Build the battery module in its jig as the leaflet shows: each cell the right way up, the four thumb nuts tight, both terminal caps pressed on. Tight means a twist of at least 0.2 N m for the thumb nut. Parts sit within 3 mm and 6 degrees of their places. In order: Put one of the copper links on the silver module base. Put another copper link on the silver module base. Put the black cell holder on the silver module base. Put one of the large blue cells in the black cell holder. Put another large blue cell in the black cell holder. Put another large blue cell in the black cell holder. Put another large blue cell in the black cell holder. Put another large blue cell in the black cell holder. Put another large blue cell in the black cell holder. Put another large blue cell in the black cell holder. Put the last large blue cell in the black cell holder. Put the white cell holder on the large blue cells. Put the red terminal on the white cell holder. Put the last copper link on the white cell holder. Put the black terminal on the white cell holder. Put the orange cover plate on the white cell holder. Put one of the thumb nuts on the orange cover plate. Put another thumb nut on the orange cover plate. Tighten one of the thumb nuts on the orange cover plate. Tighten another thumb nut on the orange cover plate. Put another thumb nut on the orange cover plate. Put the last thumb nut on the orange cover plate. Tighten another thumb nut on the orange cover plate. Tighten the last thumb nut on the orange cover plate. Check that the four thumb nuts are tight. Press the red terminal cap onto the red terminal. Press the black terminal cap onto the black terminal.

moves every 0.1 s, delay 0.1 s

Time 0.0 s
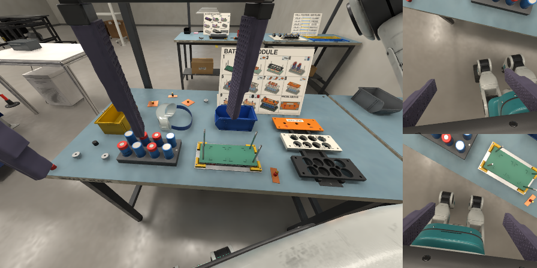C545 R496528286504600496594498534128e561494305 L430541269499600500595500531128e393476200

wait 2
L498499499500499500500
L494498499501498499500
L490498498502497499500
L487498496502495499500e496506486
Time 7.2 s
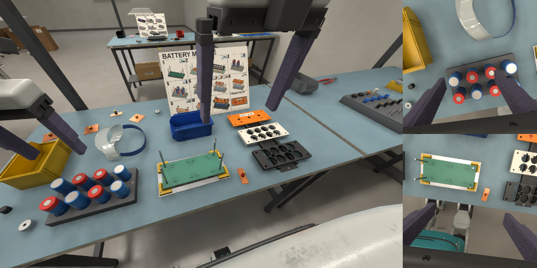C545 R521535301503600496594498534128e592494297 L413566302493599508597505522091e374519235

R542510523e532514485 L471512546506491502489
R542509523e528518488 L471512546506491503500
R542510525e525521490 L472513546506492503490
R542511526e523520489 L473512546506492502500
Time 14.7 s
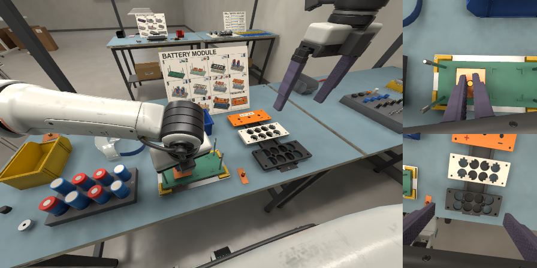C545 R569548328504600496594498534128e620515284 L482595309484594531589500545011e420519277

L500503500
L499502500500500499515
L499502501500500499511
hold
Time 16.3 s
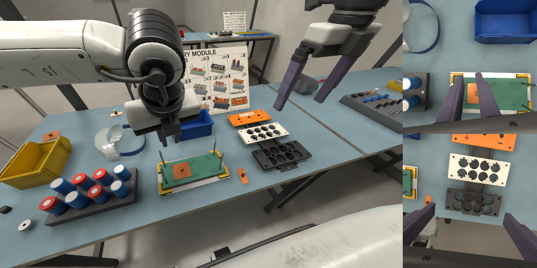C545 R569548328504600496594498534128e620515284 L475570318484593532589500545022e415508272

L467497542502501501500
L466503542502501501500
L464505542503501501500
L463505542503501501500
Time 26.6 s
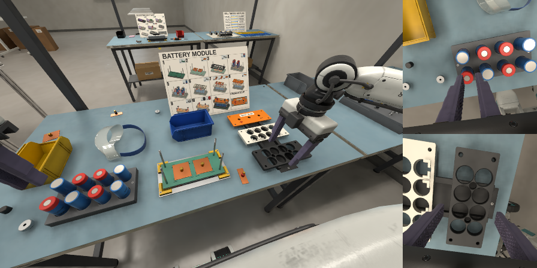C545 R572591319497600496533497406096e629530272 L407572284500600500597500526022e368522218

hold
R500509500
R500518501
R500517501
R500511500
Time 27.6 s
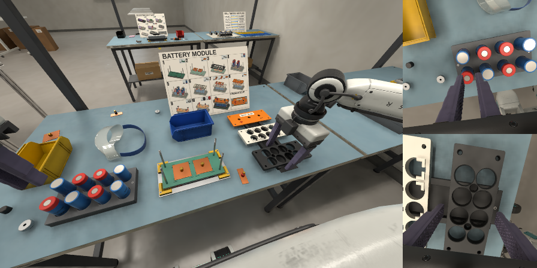C545 R572598319497600496533497406096e629531273 L407572284499600500597501526022e368522219

hold
hold
R500498500
R500489500
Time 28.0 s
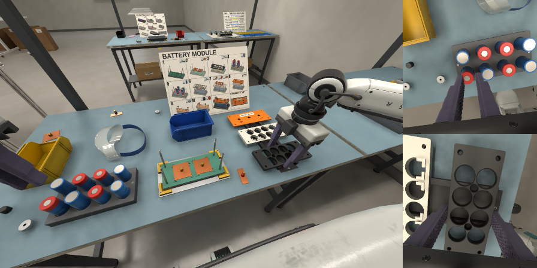C545 R572598319497600496533497406080e629531273 L407572284499600500597501526022e368522219

R498478500
R492466499
R484457497
R472458496e487478520
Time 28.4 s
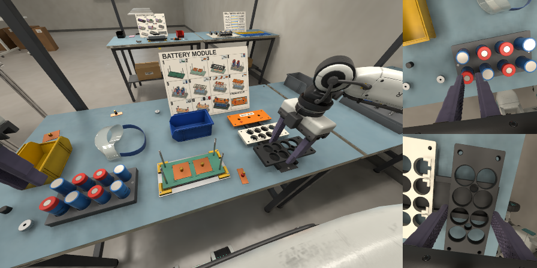C545 R570589319496600496533498406080e629529274 L407572284499600500597501526022e368522219

R462465495
R455475493
R451483491
R449489491500500501500e468476528
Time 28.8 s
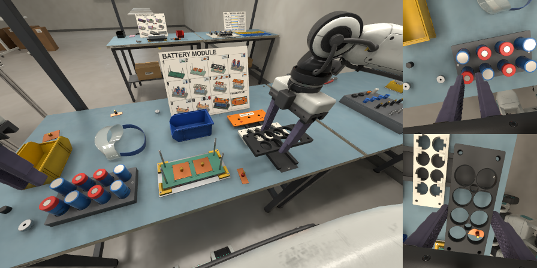C545 R555573316497600496533497406080e620519285 L407571284499600500597501526022e369522219

R447493491e464477527
R446493490e460479526
R447492490e457480523
R448491491e456482520
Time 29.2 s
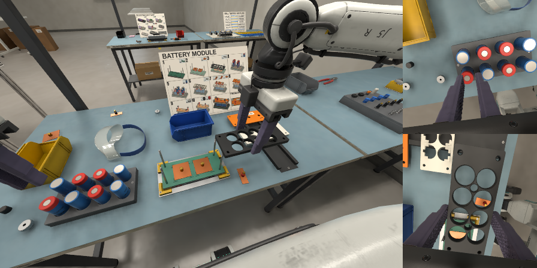C545 R532569312497600496533497406080e604509297 L407571283499600500597501526022e368522219

R448490492e454483516
R448491491e453485513
R449493490e453487510
R451499490e454492508
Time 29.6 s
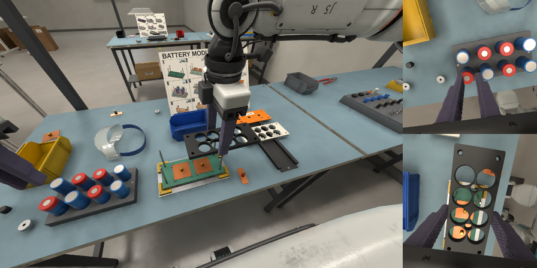C545 R512565308497600496533497406080e582501305 L407571283499600500597501526022e368522219

R455506492e458497506
R471514495
R488517498
R497512500
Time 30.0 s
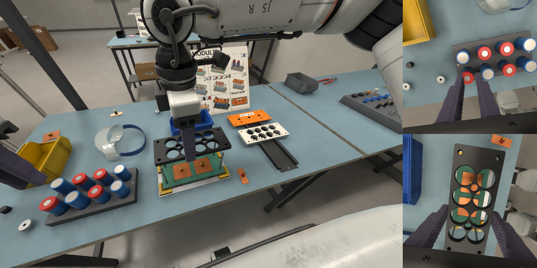C545 R491567304497600496533497406080e564499308 L407572283499600500597501526022e369522219

hold
hold
hold
R501503501 L503502503500503500505
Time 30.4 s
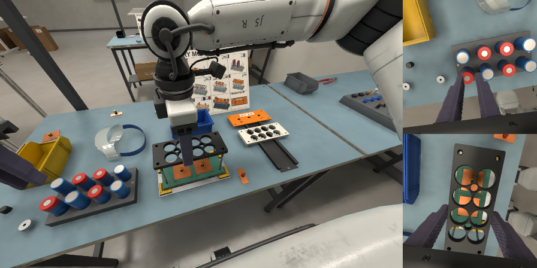C545 R490571304496600496533498406080e564500308 L407571284499600500597501526022e369522219

R501507502500500499500 L506504507500506500500
R501510501 L510507509500511500500
R501512500 L514509510500514500509
R501517500 L516509511500516500500
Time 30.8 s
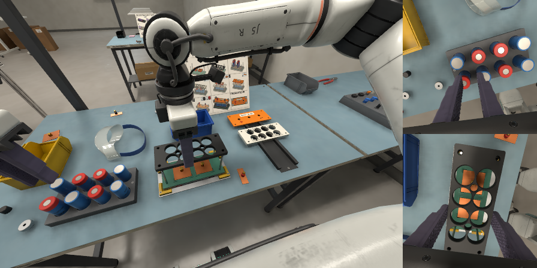C545 R490574305497600496533497406080e563502309 L410573286499600500599501516027e369522222

R501523500 L515509511500517500504
R501527500 L515508512501517500500
R501529499 L516507512501516499503
R502526500 L515508511500516500500
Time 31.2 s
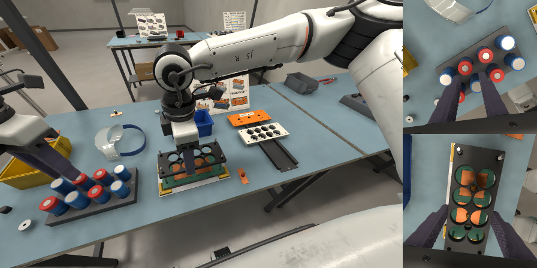C545 R490583305497600496533497406080e563506311 L418577291499600501600501491035e371523229

R502522500e499508503 L514509510500516500504
R502517500e498505502 L515508511500516500500
R502513501e498503501 L514507511501515500500
R502510501 L512507509501512500500
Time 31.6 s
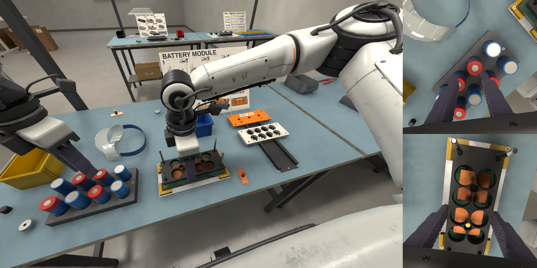C545 R490594305497600496533498406080e562510312 L426581296500600501593501464042e374523237

R502506501500500499514 L508505506500508500500
R502503500500500499512 L504502503500504500500
L501501501500501500504
hold
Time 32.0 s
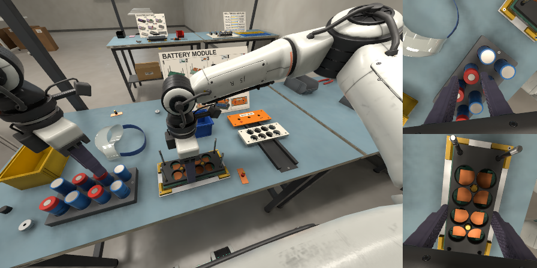C545 R490596305497600496533497406080e562511313 L429583298500600501589501454042e376524241

hold
L500500500500500500497
R500497500
R499489501
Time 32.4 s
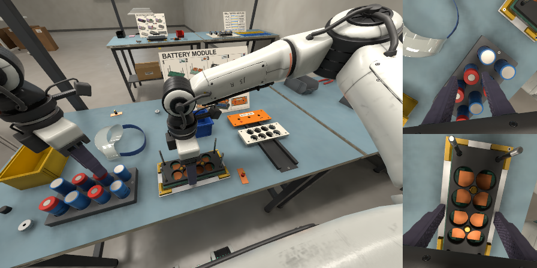C545 R491596305498600496533497406092e562511313 L429583298500600501589501454046e376524241

R500478501
R505464502
R512455504
R524457508
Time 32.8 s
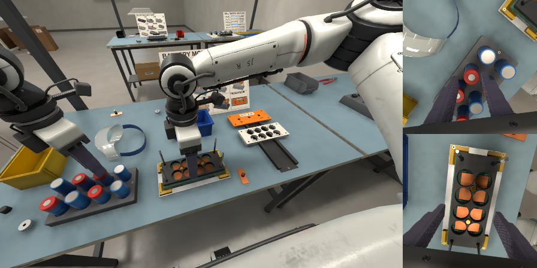C545 R492584305497600496533497406092e564507311 L429583298500600501589501454043e376524241

R536465511
R545477512
R550488513e548502486
R551496513e548507484
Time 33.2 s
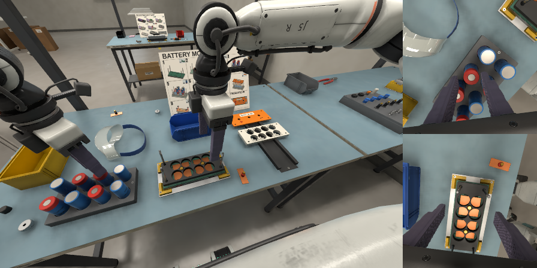C545 R509571310497600496533497406092e580503307 L429583298500600501589501454043e376524241

R551499513e546511482 Le499496500
R551497512e543512480
R550495512e539513479
R550497514e536515478
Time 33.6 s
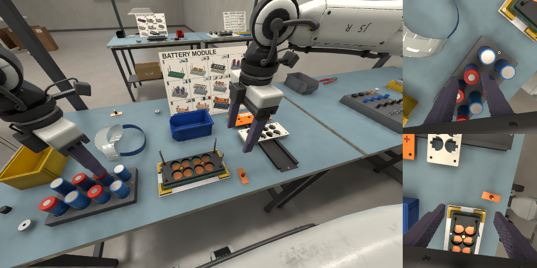C545 R532569316497600496533497406092e601507299 L429583298500600501589501454043e376523241

R550499516500500500500e533516477 L500500500
R549499515
R548499513
R549499514
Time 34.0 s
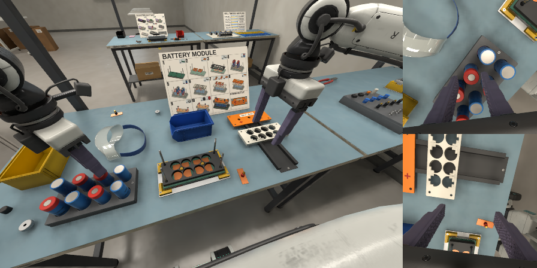C545 R553569322496600496533498406092e616515288 L429583298500600501589501454043e376523241

R552498515
R553498515
R550497514
R539498511
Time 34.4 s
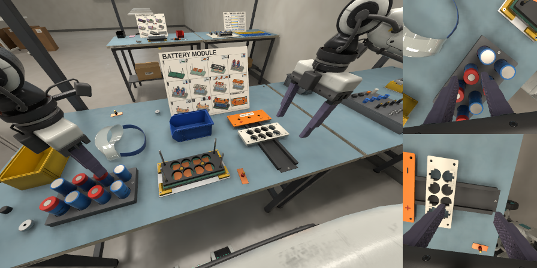C545 R576568328495600496533497406092e625523278 L429583298500600501589501454043e376523241

R526500507
R513500504
hold
hold
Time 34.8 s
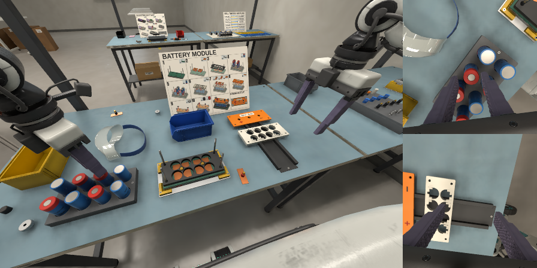C545 R586568331496600496533497406092e628526274 L429583298500600501589501454043e376523241

hold
hold
L501507499
L501514498
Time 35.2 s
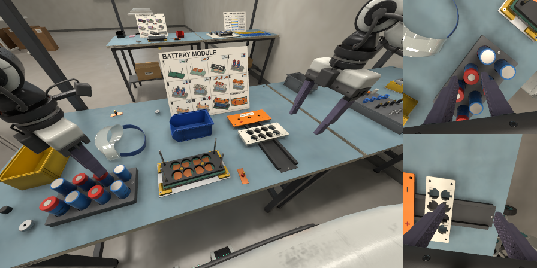C545 R586568331496600496533497406092e628526275 L430584298500600501589501454043e376523241

L501517498
L501516499
L500512500
L500507500501500499500
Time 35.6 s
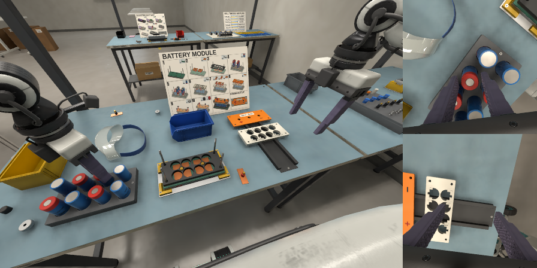C545 R586567331497600496533497406092e628526275 L430591297500600501589501454043e376526240

hold
L500501500500500500500
L500500500
L500500500500500500479
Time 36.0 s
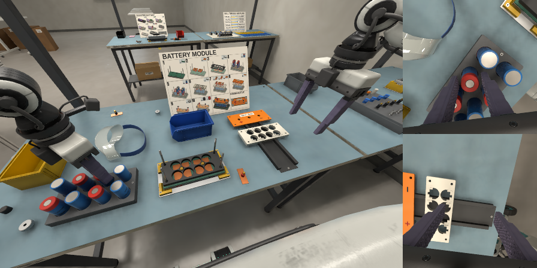C545 R586567331497600496533497406092e628526275 L430592297500600501589500454043e375527240

hold
hold
hold
hold
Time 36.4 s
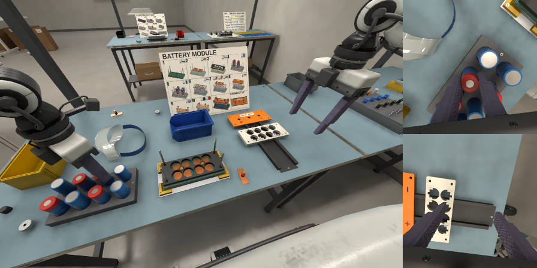C545 R586568331497600496533497406092e628526275 L430592297500600501589500454031e375527240

hold
L500494500
L500484500
L503470500
L507456501500501500500
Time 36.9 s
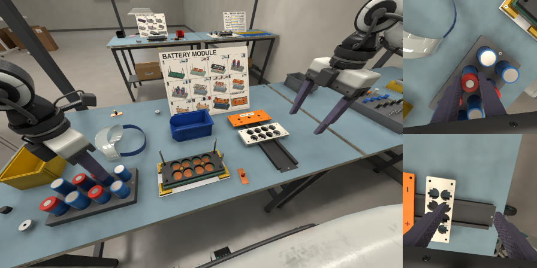C545 R586567331497600496533497406092e628526275 L430587297500600501589500454031e375526240

L516453503500502500500
L530461506500504500500e519478523
L540472510500506501500e526478530
L546479512500507500500e531480532
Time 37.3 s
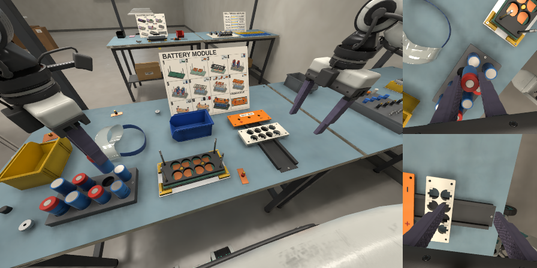C545 R586567331497600496533497406092e628525275 L440569299500600501587501450031e380517246

L549482512500507500500
L550483513500507500500
L549483513501507499500
L548483512501507499500
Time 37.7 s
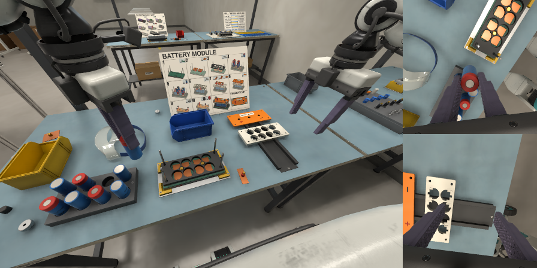C545 R586567331497600496533497406092e628525275 L462561304499600500581501441031e396510260

R500500500 L543494510501507499500
L538515508500506500500
L526535506500504500500e516512513
L513547504e503519508
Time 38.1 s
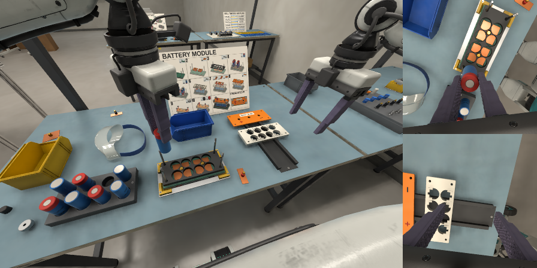C545 R586567331497600496533497406092e628525275 L480563308499600500575501434031e411508270

L504545502e496521505
L501534501
L500520500
L499508500
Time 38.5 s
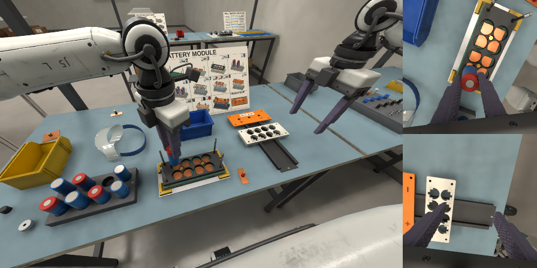C545 R586567331497600496533497406092e628525275 L482580309500600501574501433031e412516273

R500500500 L499501500500501500500
hold
L500499500500500500500
L500502500
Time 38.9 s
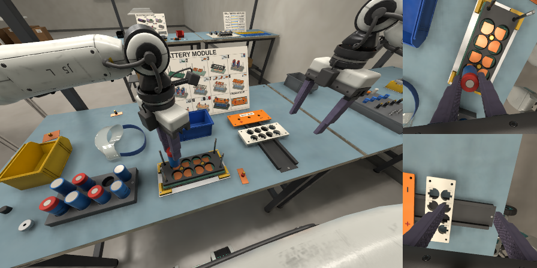C545 R586567331497600496533497406092e628525275 L482581309500600501574501432031e412517273

L499508500500500499500
L499511501
L500510501
L500508500
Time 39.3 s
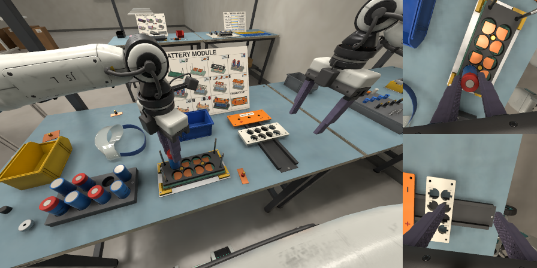C545 R586567331497600496533497406092e628525275 L482585309501600501574500433031e411519273

L500506499
L500504500500500500515
L500502500500500500507
hold
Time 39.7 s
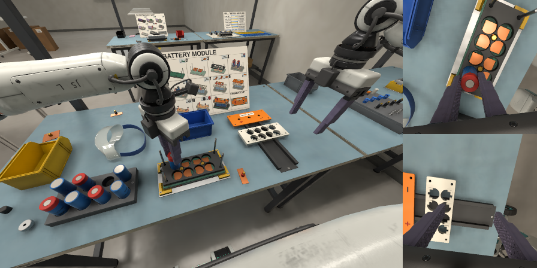C545 R586567331497600496533497406092e628525275 L482587309501600501574500433031e411520273

hold
hold
hold
hold
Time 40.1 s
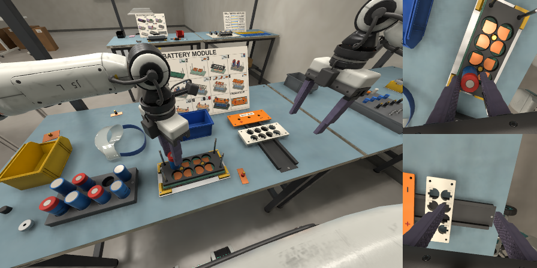C545 R586567331497600496533497406092e628525275 L482587309501600501574500433038e411520273

hold
L500494501
L500483501
L498470500
L493458498500499500500
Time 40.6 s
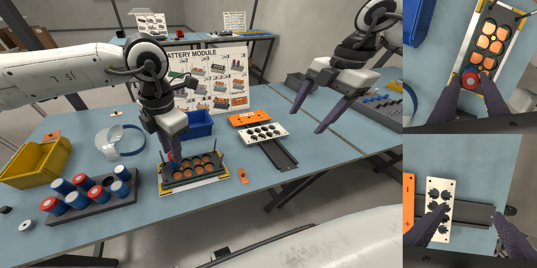C545 R586567331497600496533497406092e628525275 L482582309501600501574500433038e411519273

L481464491500497500504
L465486481500494500500e468492479
L455504475500493500500
L453512473499493500500
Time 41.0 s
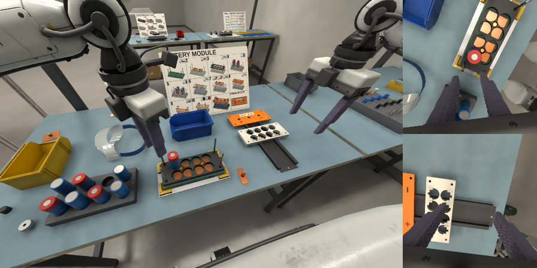C545 R586567331496600496533497406092e628525275 L471571304501600502578500437042e404513267

L453516474499493501500
L452517476499492501500
L453516476499493501500e465511460
L453514476499493501500e468511457
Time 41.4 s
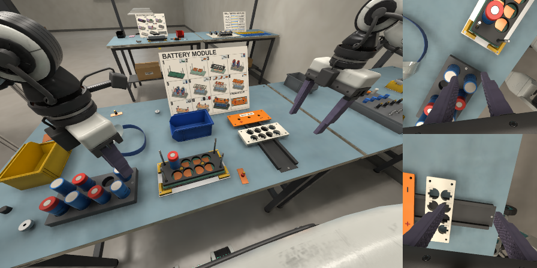C545 R586567331496600496533497406092e628525275 L449578293501600502585500447042e385518252

L460512479499494501500e476509462
L472511484499495500500
L484508491
L493504496499499501500
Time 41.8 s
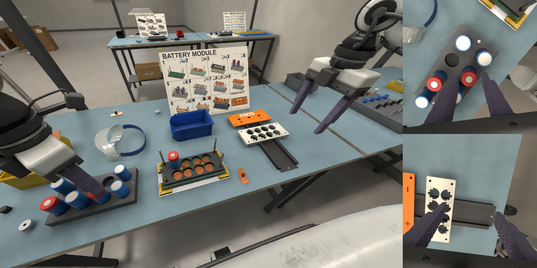C545 R586567331496600496533497406092e628525275 L434583285501600502589500454042e374522235

hold
hold
L502506501
L503512500
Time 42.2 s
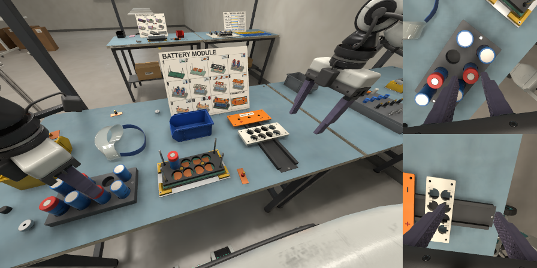C545 R586567331496600496533497406092e628525275 L433584285500600501589501454042e373523234

L502515500
L501514501
L501510500
L501506500
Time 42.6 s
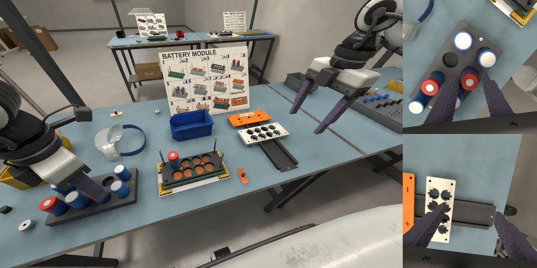C545 R586567331497600496533497406092e628525275 L434590285500600501589500454042e373525235

hold
hold
L500500500500500500479
hold
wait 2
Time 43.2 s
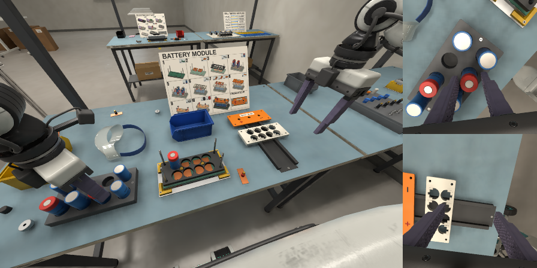C545 R586567331497600496533497406092e628525275 L434591285500600501589501454042e373526235

hold
hold
L500498500
L500488500
L501475501
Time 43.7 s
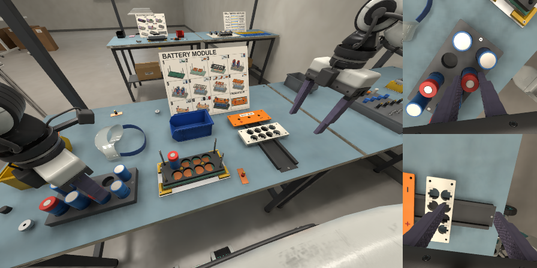C545 R586567331497600496533497406092e628525275 L434591285500600501589500454031e373526235

L504461501
L509454501500498500500e508477508
L522460504500495501500e515474519
L536470509500492501500e523476531
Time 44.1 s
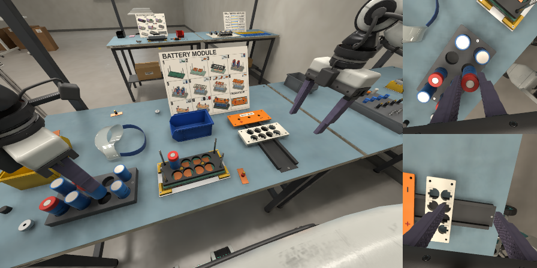C545 R586567331497600496533497406092e628525275 L436575285500600501589500455031e375519237

L544477515500491500500e530478536
L547480518500490499500e534479535
L548480517500489499500e537479532
L549480515501489499500
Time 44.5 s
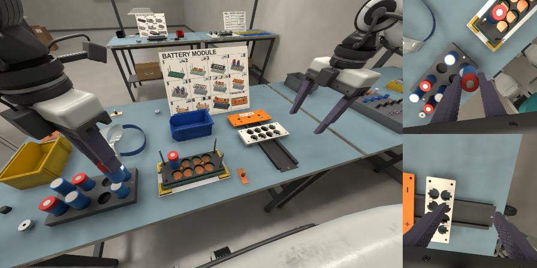C545 R586567331497600496533497406092e628525275 L451565290499600500594501466031e388509252

L550481515501490500500
L550486516500490500500
L543504514501491499500
L533524511501493499500e524503515
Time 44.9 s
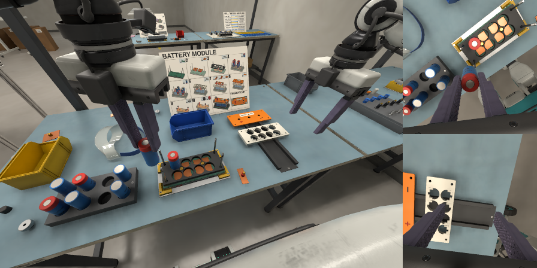C545 R586567331497600496533497406092e628525275 L472557297498600500598502482031e407501264

L520539507501496499500e513511512
L510546504500498499500
L503540502
L499528500
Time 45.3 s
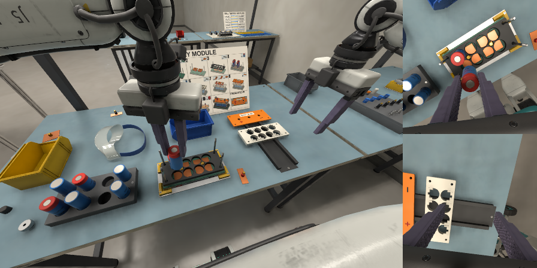C545 R586567331497600496533497406092e628525275 L485571302499600500600501491031e414505270

L499514499
hold
hold
L497503501
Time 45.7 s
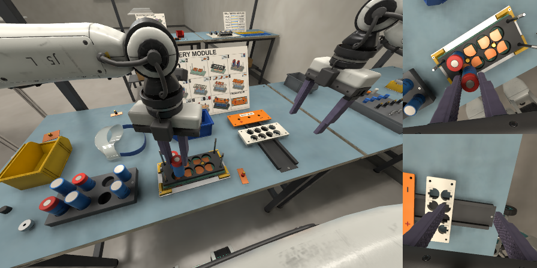C545 R586567331497600496533497406092e628525275 L485579302500600500600501491031e414509272

L494506501499499500500
L493507501
L494507501499500500500
L497508500
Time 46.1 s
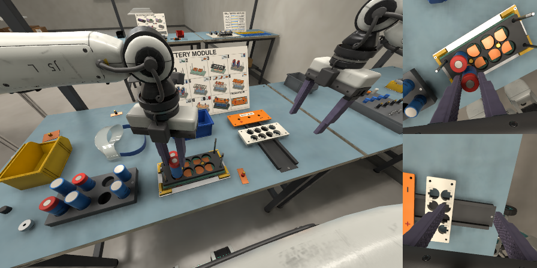C545 R586567331497600496533497406092e628525275 L483581302500600499600500492031e412510271

L500509500
L501510500
L501510500
L500507500
